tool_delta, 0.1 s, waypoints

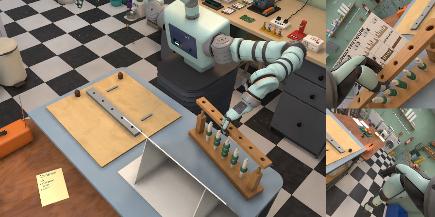R -333 700 1464, 0 100 0, -75 0 -66, 81, tips 13 -10 103, 18 89 104, 3 90 105. L 263 809 764, 2 100 -2, 84 -1 54, 29, tips 12 -18 104, 17 -60 105, 4 -60 105. Base. Camera 993, 2 69 73, 100 -4 0

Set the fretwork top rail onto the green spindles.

R499500500 L498501515501499501486t501484496i500511497m500505499 B500500500
